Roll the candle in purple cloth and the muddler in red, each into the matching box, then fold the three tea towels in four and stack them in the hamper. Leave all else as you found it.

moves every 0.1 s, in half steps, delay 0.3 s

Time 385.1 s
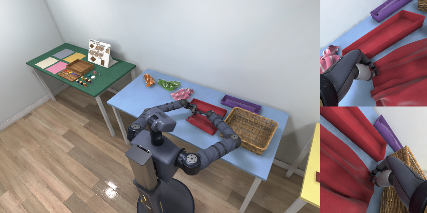C544 R592834524513598487566501575000t515541625i519552626m506545563r490543556l478542551e594774434 L550834560514598486434498425000t516462625i517449625m506455563r490457556l478458551e448798538

R497488497m500499503r500499502l501499502 L497488497t500491497i501508497m500500502r500500502l501501502
R499494499r500499503 L499492499m500501503r500501503
Rm500499503l500499502 Ll501501502
Lm500500502
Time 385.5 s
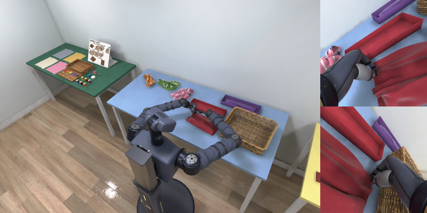C544 R591830523513598487566501575000t513540625i516552626m506545563r490543556l478542551e594772434 L549830559514598486434498424000t516462625i517449626m506455563r490457556l478458551e447797538

Lr500500501
Rr500500501 Lm500500501l500500501
R497496497 L499498499
R496490493 L497492494
R491484489 L493486490
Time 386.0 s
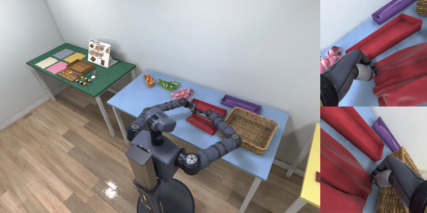C544 R591830523513598487566501575000t513540625i516552626m506544567r490542559l478540554e594772434 L549830559514598486434498424000t516462625i517448626m506456567r490458559l479460554e447796539

R490484487 L491484489
R488484486 L490486487
R487484485 L488486486
R487486485 L488488486
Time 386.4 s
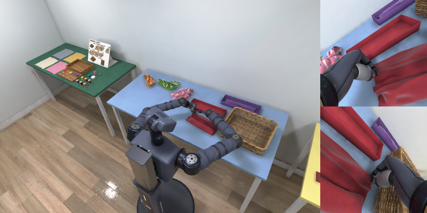C544 R590827521513598487566501575000t513540625i516552626m506544567r490542560l478540554e595771433 L548828558514598486435499424000t516462625i517449626m506456567r490458560l478460554e446796539

R487490482 L490488485
R485490480 L487490485
R485490480 L486492483
R487492482 L487492482
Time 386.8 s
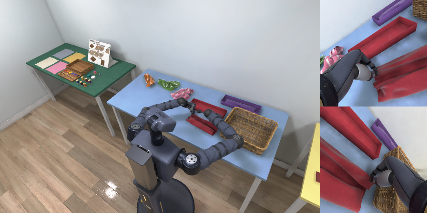C544 R587824518514598487566501575000t513540625i516552626m506544567r490542560l478540554e596770431 L546825555514598486435499424000t516462625i517449626m506456567r490458560l478460554e444795539

R486494483e504490493 L488492483
R486496483 L488494486
R488498483 L488496486
R490500487 L491498489
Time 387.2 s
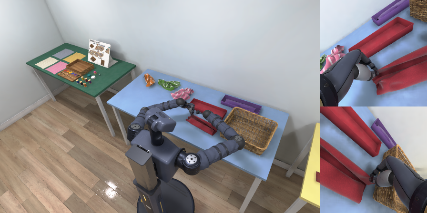C544 R584822514513598487566501575000t513540625i516552626m506544567r490542560l478540554e597769428 L543823552514598486435499424000t516462625i517449626m506456567r490458560l478460554e441795540

L496500493
R499500499
L500500500
hold
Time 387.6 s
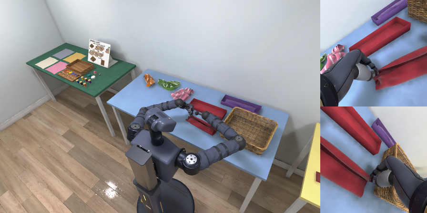C544 R582822511514598487566501575000t513540625i516552626m506544567r490542560l478540554e597768427 L541822549514598486435499424000t516462625i517449626m506456567r490458560l478460554e439796540

R499500496 L500498497
R494500492 L496500493
R490500487 L491500489
R487500485 L488500486
R487502485 L488502486
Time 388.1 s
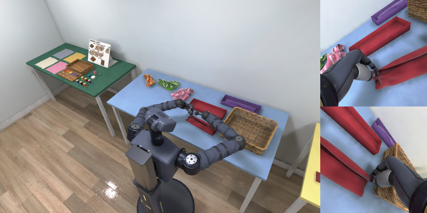C544 R582822511513598487566501575000t513540625i516552626m506544567r490542560l478540554e597768427 L541822549514598486435498424000t516462625i517449626m506456567r490458560l478460554e439796540

R488502483 L488502486
R487504482 L487504485
R485504480 L488502483
R485504480 L488504483e490498502
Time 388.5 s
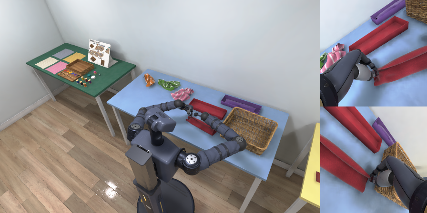C544 R579822508514598487566501575000t513540625i516552626m506544567r490542560l478540554e598768425 L539822546514598486434499424000t516462625i517449626m506456567r490458560l478460554e437796540

R485506480 L488504483
R487508482 L487506485
R487510482 L487510482
R487512482e501500496 L487512482
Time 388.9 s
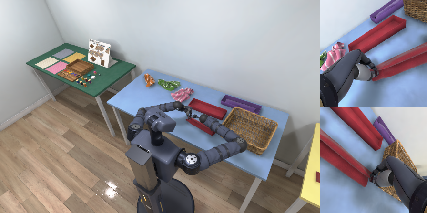C544 R577823504514598487566501575000t513540625i516552626m506544567r490542560l478540554e599769424 L536823543514598486435499424000t516462625i517449626m506456567r490458560l478460554e435797540

R488514483e501498496 L490514485
R491514486 L491516486
R491516489 L491516489
R493518490 L493516490
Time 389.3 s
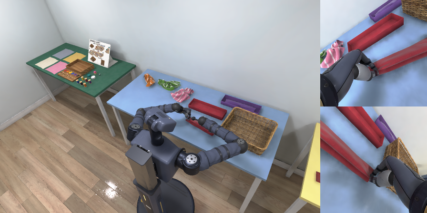C544 R574825500514598487566501575000t513540625i517552626m506544567r490542560l478540554e599770422 L533825539514598486435499424000t516462625i517449626m506456567r490458560l478460554e432798540

R493520490 L494516492
R494520492 L496518493
R497518494 L497518494
R497514497 L496520496t500489497i502509497
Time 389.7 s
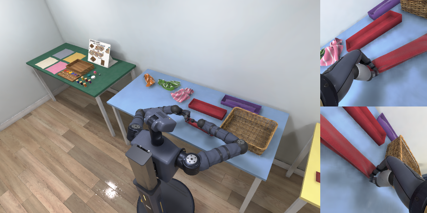C544 R572828497514598487566501575000t514540625i517552626m506544567r490542560l478540554e599771422 L531828537514598486435499424000t516462625i517449625m506456567r490458560l478460554e431800539

R499510499 Lt500488496i502510496m500500499r500500499l501500499
Lt501487496i502511496m500500498r500499498l500499498
Lt500488496i501510496m500500497
Lt500491498i501507498m500500499
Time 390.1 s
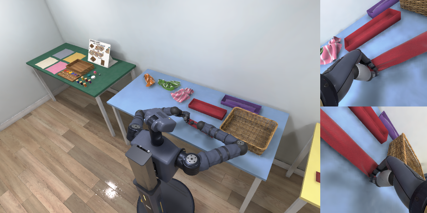C544 R571832496514598487566501575000t514540625i517552626m506544567r490542560l478540554e599773421 L531831536514598486434499424000t515462625i517449625m506456567r490458560l478460554e429801538

Lm500500501l501500501
Lt500491497r500501501l501501501
Lm500500502
Lr500501501l500501501
Lr500500501
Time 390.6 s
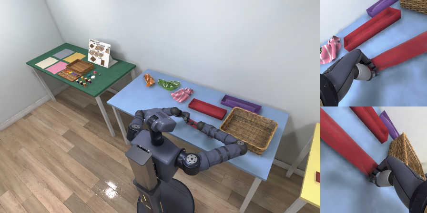C544 R571833496514598487566501575000t514540625i517552626m506544567r490542560l478540554e599773421 L530832535514598486434499424000t516462626i517449626m506456565r490457558l478459552e429802538

R499500496 L499502496
R497502494 L496504493
R496504493 L493506490
R494504492 L493506490
Lt500490497i501507497
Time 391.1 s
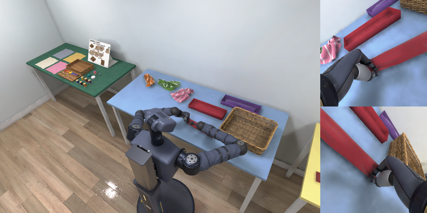C544 R571833496514598487566501575000t514540625i517552626m506544567r490542560l478540554e599773421 L530832535514598486434499424000t516463625i517450625m506456567r490458559l478460554e429802538

Lt500489497i501508497
L500504500t500488496i501509496m500500499r500500499l501499499
Lt500487496i501511496m500499498r500499498
L500500500t501486496i502512496m500500497l500499498
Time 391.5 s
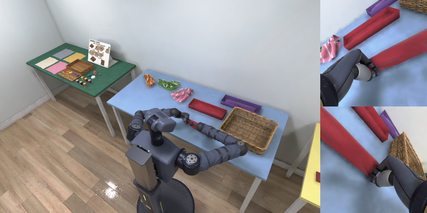C544 R570833494514598487566501575000t514540625i517552626m506544567r490542560l478540554e599774421 L529833533514598486435499424000t516463625i517450625m506456567r490458560l478460554e428802538

Lm500499497r500499498
Lr500499498l500499498
Lt500484495i501512495
hold
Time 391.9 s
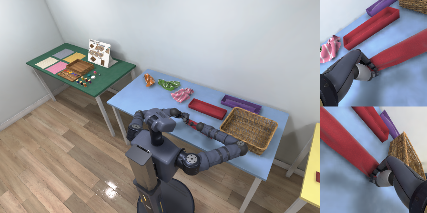C544 R570833494514598487566501575000t514540625i517552626m506544567r490542560l478540554e599774421 L529833533514598486435499424000t515463626i517450625m506455565r490458558l479459553e428802538

Rt502506498i501495498m500500501r500499501l501500501 Lt501487496i502509497m500501501r500501500l500500501
Rt502498499i500503500m500500504r500500502l501499502 Lt500498498i500499499m500501505r500502503l501502504
Rt502490499i499511500m500500506r499501503l500499504 Lt500507499i499488500m500502508r500501505l501502507
Rt501488500i498513500m500500506r499501503l500499504 Lt500509499i498482501m500500506r500502508l500501504
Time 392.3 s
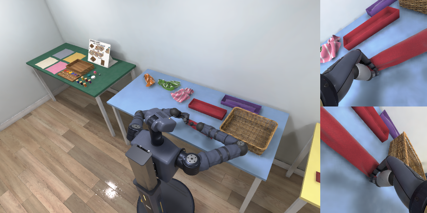C544 R570833494514598487566501575000t514540625i517552626m506544567r490542560l478540554e599774421 L529833533514598486434498424000t515462626i517450625m506455563r490457556l478458551e428802538

Ri499511500m500500502r500500502l500499504 Lt500510499i498480500m500500506l500500502
Rm500500502l500500502 Lt500505500i499490499m500501503r500501504l500500502
Rt500499500m500500501r500499501 Li500500499m500500502
Lm500500501
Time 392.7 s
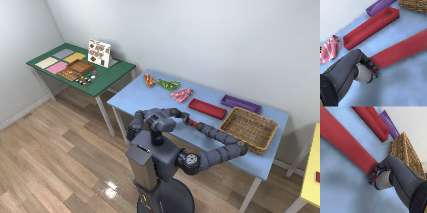C544 R570833494514598487566501575005t515532624i516560625m506544573r490542563l478539558e599774421 L529833533514598486434498424004t515467625i516441626m506457570r490459562l479460557e428802538

Rr500499501
Rr500499501 Ll500501501
hold
hold
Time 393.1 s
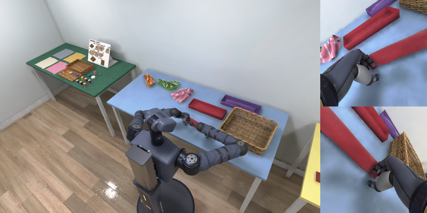C544 R570833494514598487566501575012t515528625i516566625m506544574r490541565l478539560e599774421 L529833533514598486435498424012t515472625i515433625m506457574r490460566l478460558e428802538

R494492492r500500501 L491496492
R490484485 L484490485
R487478482 L481482482
R487474485 L480478483
R488472489500502503500 L480474489501500501500
R490470493 L482472496501502504500
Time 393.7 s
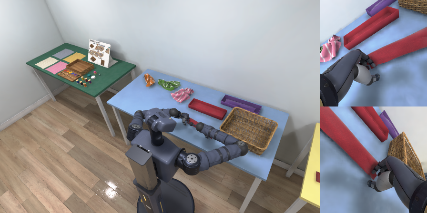C544 R569832493513598487566501575012t515528625i516566625m506544574r490540566l478539560e600773420 L528832532514598486434499424012t515472625i515434625m506457574r490460566l478461559e427802538

R493470499502502507500 L484470502502502507500
R494472503502502510500 L487470507504502510500
R497474506502502510500 L489472512503504511500
R497474509502502510500 L490474513502504510500
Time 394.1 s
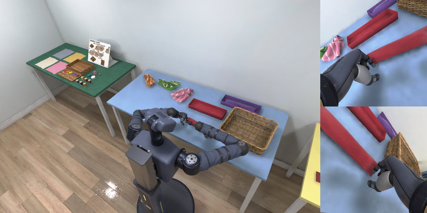C544 R566826490512598487566502575012t515528625i516566625m506544574r490540566l478539560e600771420 L523826530513598487434498425012t515472625i515434625m506457574r490460566l478461559e425800539

R499484507502500507500 L493484510
L497494503501500501500
L500500500501500501500
hold
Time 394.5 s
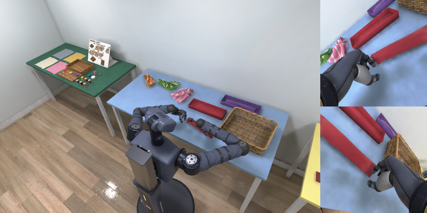C544 R565820491505599488567505574012t515528625i516566625m506544574r490540566l478539560e600769418 L521820532506599489433495426012t515472625i515434625m506457574r490460566l478461559e426795541

hold
Rt500496501i499506501m500500504r500500501
Rt500484502i500519502m499505522r500498512l501498505
Rt500470501i502530501m497527543r499509538l501500525
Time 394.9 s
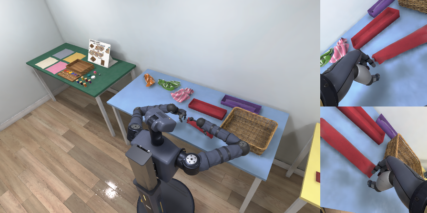C544 R565819492504599489567506574012t515528625i516566625m506544574r490540566l478539560e600769418 L520820532504599490433495426012t515472625i515434625m506457574r490460566l478461559e427795541

Rt500467498i505530498m497551543r495543553l497524545
Rt500476496i506520496m499554525r498567539l492559538
Rm501530507r499550515l493562515
Rm501516500r501524500l496539495
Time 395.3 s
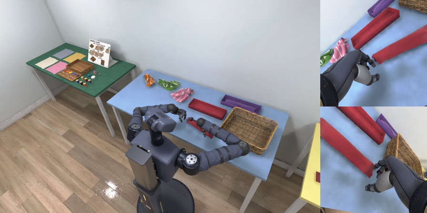C544 R565819492504599489567506574055t515505627i516592628m504558611r489542595l480537578e600769418 L520820532504599490433495426012t515472625i515434625m506457574r490460566l478461559e427795541

Ri500504499r500509498l500513494
Rt500506501i500501500m500498499r500501499l500497501
R495498511501502501500t500515502i500491500m500489500r500491499l500490505 L492494509501504501500
R488496527501504504500t500516501i500489500m500488500r500489500l500489504e493494527 L479488519501508504500
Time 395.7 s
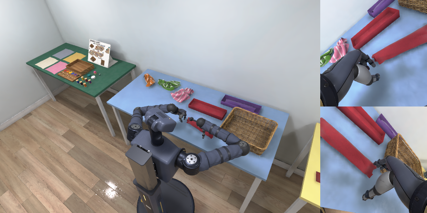C544 R565819492504599489567506574096t515488623i521602626m504603626r487602623l472600604e600769418 L520820532504599490433495426012t515472625i515434625m506457574r490460566l478461559e427795541

R481496543502504507500t500512500i500490499m500488500r500489500l500495502e488494538 L469482529503514506500
R477496550503504508500t500508500i500491500m500490500r500489500l500496501 L465480536504518507500
R474498553504506510500t500508500i500495500m500496500 L465480542506520508500
R470498554504506510500t500502500i500498500m500499500r500499500l500499500 L463480545506520508500
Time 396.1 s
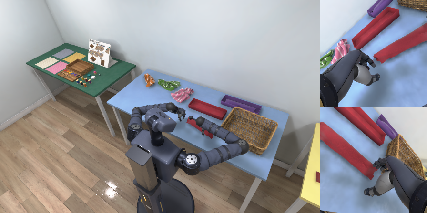C544 R563819496501599489568507573074t515504625i521592626m504593625r487594622l472590609e600768421 L517818535502600490430495429012t515472625i515434625m506457574r490460566l478461559e425794541

R467500557502506510500t500507500i500496500m500497500r500499500l500500499 L463482547504520507500
R466504556499504507500t501520497i500489499m500493499 L464486549501520504500
R467510554497502506500t500498500i500499500m500498500 L468488550500520503500
R470514549497500506500m500501500e468502550 L473490549500518500500
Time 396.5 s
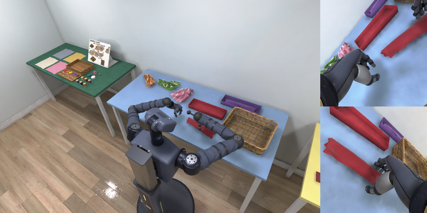C544 R557818508494599492570510570061t515511625i521586625m504587625r487587622l472587609e596769430 L510814544495600495420493440012t515472625i515434625m506457574r490460566l478461559e417789542

R473516540497500506500 L478492543500516500500e476486496
R477514533497500503500 L482494536499514501500
R483508520499500501500 L488494521
L494502506
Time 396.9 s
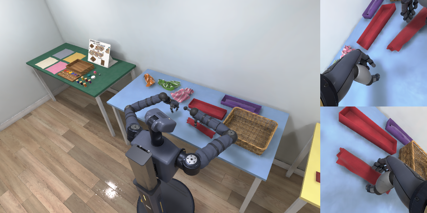C544 R550821519489599489571515569057t515512625i521584625m504584625r487585622l472587609e589771442 L503812555493600496413492452012t515472625i515434625m506457574r490460566l478461559e409787541

hold
hold
hold
R500500500 L500500500500502500500
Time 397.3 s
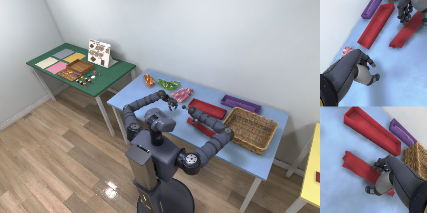C544 R547823522488599488571517569060t515510625i521584625m504584625r487585622l472587609e586771447 L501811559492600496411491456012t515472625i515434625m506457574r490460566l478461559e407785540

R500502500
R497510497
R494514494
R493514493
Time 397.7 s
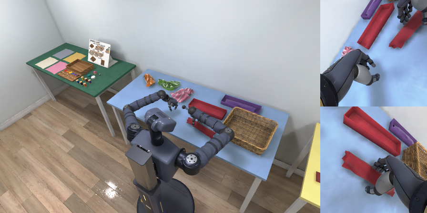C544 R547822522488599488571517569060t515510625i521584625m504584625r487585622l472587609e586771447 L501811559492600496410491457012t515472625i515434625m506457574r490460566l478461559e407785540

R493510493
R490508490499500501500
R487504488
R486502486
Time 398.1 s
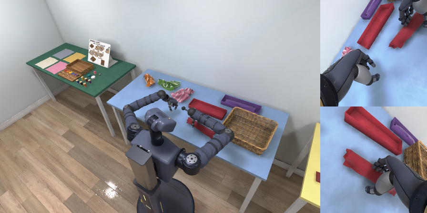C544 R546825521488599488571517569060t515510625i521584625m504584625r487585622l472587609e586772447 L501811559492600496410491457012t515472625i515434625m506457574r490460566l478461559e407785540

R486502486
R486506486
R488508486
R488510486
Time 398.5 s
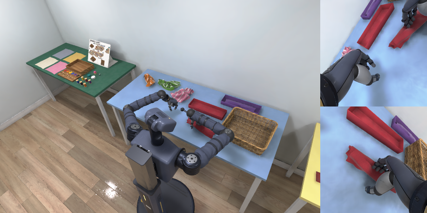C544 R543826519488598488571518569060t515510625i521585625m504584625r487585622l472587609e586773447 L501811559492600496410491457012t515472625i515434625m506457574r490460566l478461559e407785540

R488512489
R488512489
R487512488
R487512488
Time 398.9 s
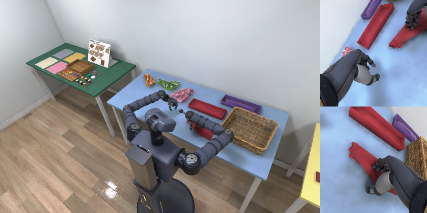C544 R541828516487598488571518569060t515510625i521585625m504584625r487585622l472587609e586774446 L501811559492600496410491457012t515472625i515434625m506457574r490460566l478461559e407785540

R487510488
R486506486
R486504486
R486502486
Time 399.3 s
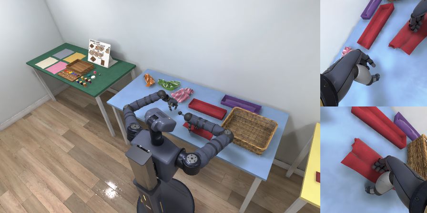C544 R538831513488598488571518569060t515510625i521585625m504584625r487585622l472587609e586776446 L501811559492600496410491457012t515472625i515434625m506457574r490460566l478461559e407785540

R486500483
R486500483
R484500485
R486498486
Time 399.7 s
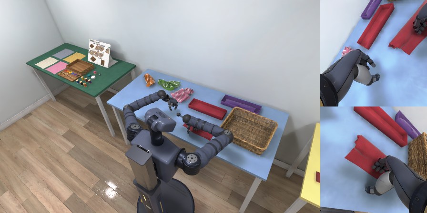C544 R535831510488598488571517569060t515510625i521585625m504584625r487585622l472587609e585777447 L501811559492600496410491457012t515472625i515434625m506457574r490460566l478461559e407785540

R488496489
R491494492
R493490493
R494486494
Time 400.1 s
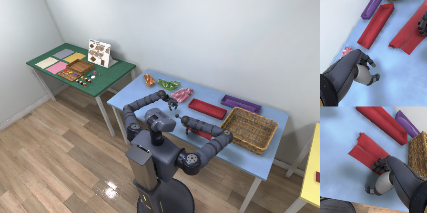C544 R532831507488598488571517569060t515510625i521585625m504584625r487585622l472587609e585777447 L501811559492600496410491457012t515472625i515434625m506457574r490460566l478461559e407785540

R496482496
R497480497
R497482497
R499490499
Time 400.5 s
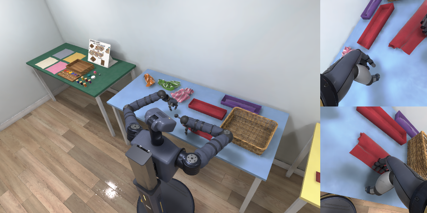C544 R530829506488598488571517569060t515510625i521585625m504584625r487585622l472587609e585777447 L501811559492600496410491457012t515472625i515434625m506457574r490460566l478461559e407785540

hold
hold
R511492508501500499500t500502500i500499500r500498500l500498501
R526484516503500497500t501510499i500495500m500497500
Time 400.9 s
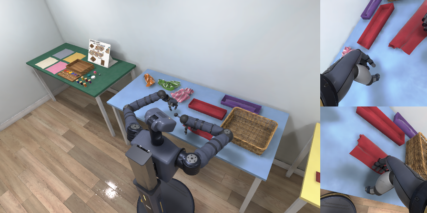C544 R530826506487598488571517569060t515510625i521585625m504584625r487585622l472587609e585775448 L501811559492600496410491457012t515472625i515434625m506457574r490460566l478461559e407785540

R534480522504498496500t500504500i500497500m500499500
R539482526507498496500t501512499i500493500m500495500e512478487
R542484532508498494500t500495500i500501500m500499500e511482488 Le500500500
R545488534507498493500m500501500e507492490
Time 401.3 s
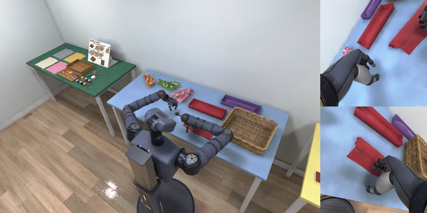C544 R533824508489599489571516569052t515515624i521582625m504583625r488584622l472585610e585774447 L501811559492600496410491457012t515472625i515434625m506457574r490460566l478461559e407785540

R546494536507498493500m500502500e508494491
R546502533507498493500
R543504533507498493500
R540504533508498494500
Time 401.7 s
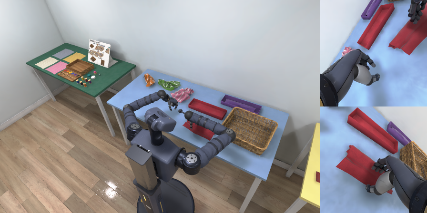C544 R543821515494600494570509571054t515513624i521581625m504582625r488583622l472585610e587771445 L501811559492600496410491457012t515472625i515434625m506457574r490460566l478461559e407784540

R534512528507498496500
R529512522504498496500
R516508512503500497500 L500500500
hold
